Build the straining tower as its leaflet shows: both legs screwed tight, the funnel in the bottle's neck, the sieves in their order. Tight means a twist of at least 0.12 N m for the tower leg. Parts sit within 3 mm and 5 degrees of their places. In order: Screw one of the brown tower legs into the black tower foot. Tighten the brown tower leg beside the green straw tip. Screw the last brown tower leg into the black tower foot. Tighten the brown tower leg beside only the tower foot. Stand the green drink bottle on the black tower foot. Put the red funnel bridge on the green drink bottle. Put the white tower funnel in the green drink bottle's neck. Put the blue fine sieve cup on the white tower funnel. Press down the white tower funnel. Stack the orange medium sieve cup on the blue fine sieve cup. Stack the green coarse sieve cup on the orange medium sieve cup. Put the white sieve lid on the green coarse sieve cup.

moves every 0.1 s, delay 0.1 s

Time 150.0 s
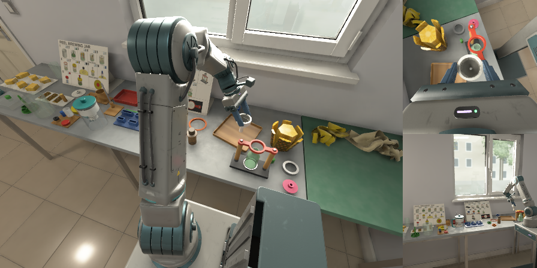C548 R550623371544583466438501422059e487532323 E428549

R526496467499517499500
R517498480499510500500
R508499490500505500500
R504500495
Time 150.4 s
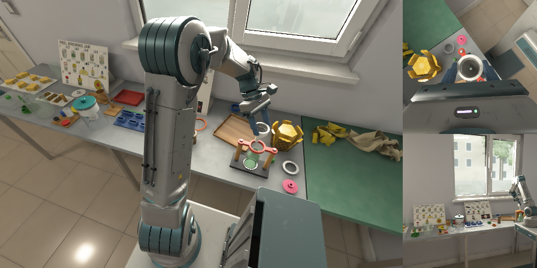C548 R560622358536583457423501437059e490532322 E428549

R501500498500501500500
R500500500
hold
hold
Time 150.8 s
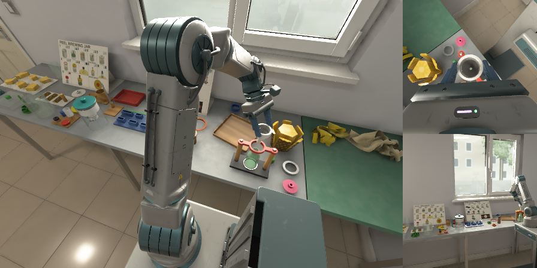C548 R560622358535583456422501438059e491532323 E428549

hold
R500513500
R501527500
R501537500
R500538500e507511515
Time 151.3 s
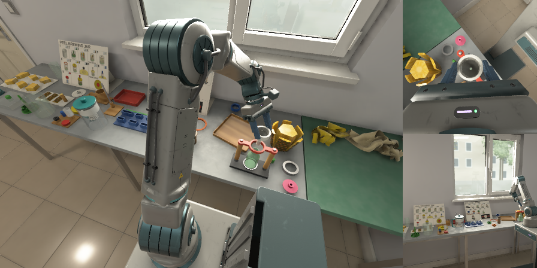C548 R561627358535583456422501438059e491534325 E428549

R499532499
R500524499
R500516500
R499512500
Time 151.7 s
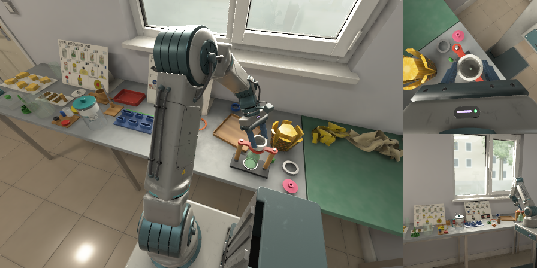C548 R561641357535583456422501438059e494538332 E428549

R499506500
hold
hold
R500504500500500500500
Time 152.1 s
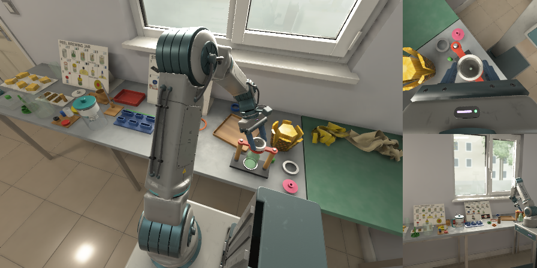C548 R561642358536583456422501438059e494538332 E428549

hold
hold
R500504500500500500519
hold
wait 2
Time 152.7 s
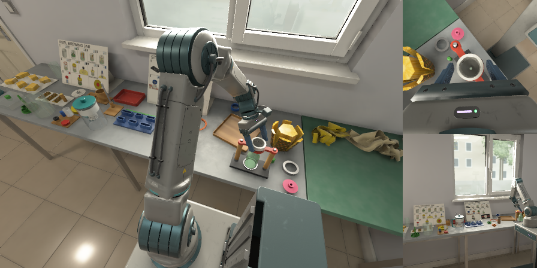C549 R561643358536583456422501438078e494539332 E428549

R500491500
R500476502
R500467507500497500500
R500468516500493500500
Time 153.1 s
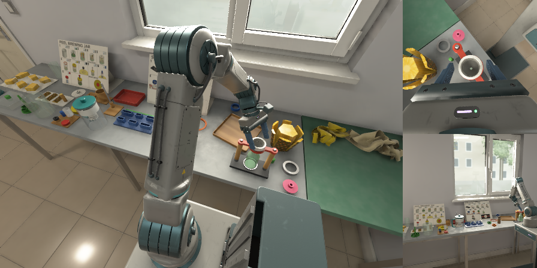C548 R561635359536583457422501437078e493536329 E428549

R500483532500486500500
R500502549500478500500
R499518562500472500500
R498523569500470499500
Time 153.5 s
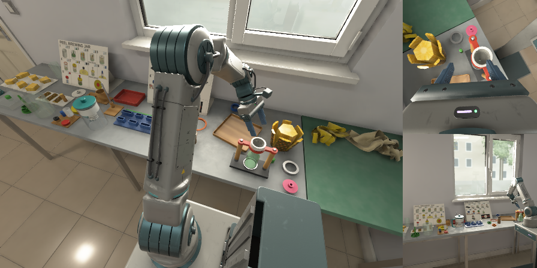C548 R561634377546583468443501418078e492539333 E428549

R496524572500469499500
R496524573500468500500
R497524573501468500500
R498525572501469500500
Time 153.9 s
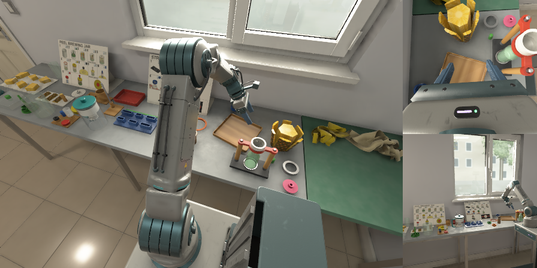C548 R560642402555582487477500403078e492546342 E428549

R498525571501469500500
R498525571501468500500
R499524571501468500500
R499524571501468500500
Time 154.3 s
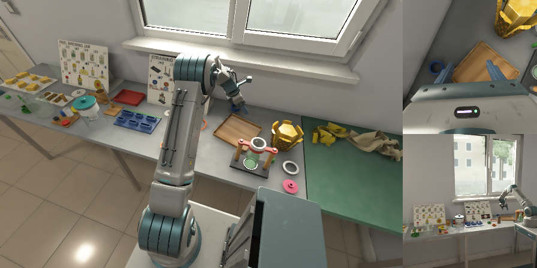C548 R559653435554583515526500403078e498562354 E428549

R498524568501470500500
R496524562501473500500
R496520549501478500500
R498515533501485500500
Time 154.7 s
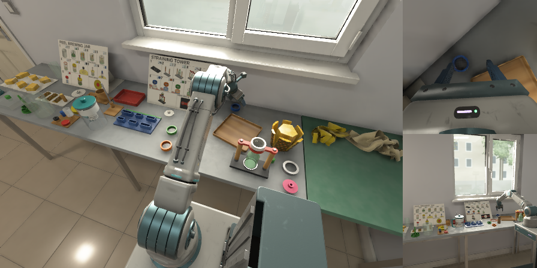C549 R557663460545583533559500419078e507580362 E428549

R500509518501492500500
R499505509501496500500
hold
hold
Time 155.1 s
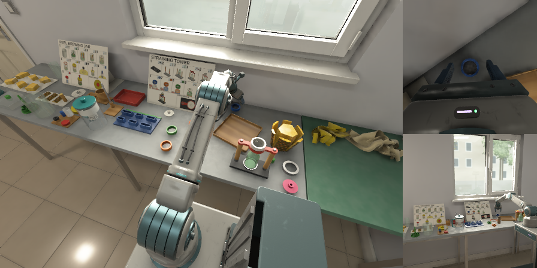C549 R557666465543583537565500424078e509586363 E428549

R501500500
hold
hold
hold
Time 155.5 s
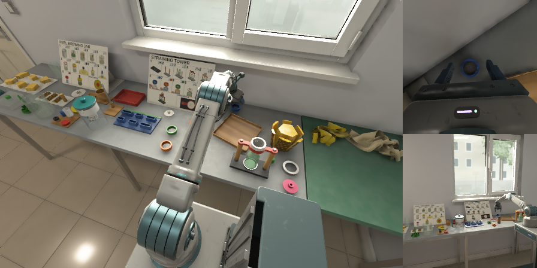C548 R557666465543582537565501424078e509586363 E428549

R500511501500500500493
R500524502
R500534502
R500534501
